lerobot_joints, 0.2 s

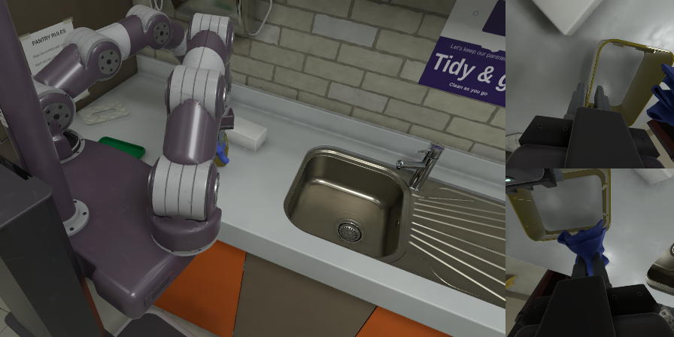R joints -28 47 17 78 0 37 -16, 476 33 129, 0 0 -100, 69 -72 0, 15. L joints -3 65 6 69 2 41 -48, 564 161 78, -2 -2 -100, -76 -65 3, 22. Torso joints 880. Base. Camera -259 -466 833, 67 33 -67, 52 -85 11
{"right_j1.pos": -28.1, "right_j2.pos": 47.3, "right_j3.pos": 17.3, "right_j4.pos": 77.9, "right_j5.pos": -0.1, "right_j6.pos": 37.2, "right_j7.pos": -15.7, "right_grip.pos": 16, "left_j1.pos": -2.7, "left_j2.pos": 64.9, "left_j3.pos": 6.3, "left_j4.pos": 69.0, "left_j5.pos": 2.1, "left_j6.pos": 40.6, "left_j7.pos": -48.4, "left_grip.pos": 24, "t1.pos": 880.0, "forward.pos": 0.0, "left.pos": 0.0, "turn_left.pos": 0.0}

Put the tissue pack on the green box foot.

{"right_j1.pos": -28.5, "right_j2.pos": 47.4, "right_j3.pos": 17.3, "right_j4.pos": 77.7, "right_j5.pos": -0.5, "right_j6.pos": 37.1, "right_j7.pos": -15.8, "right_grip.pos": 9, "left_j1.pos": -2.7, "left_j2.pos": 61.2, "left_j3.pos": 5.8, "left_j4.pos": 70.7, "left_j5.pos": 2.0, "left_j6.pos": 43.3, "left_j7.pos": -48.3, "left_grip.pos": 24, "t1.pos": 880.0, "forward.pos": 0.0, "left.pos": 0.0, "turn_left.pos": 0.0}
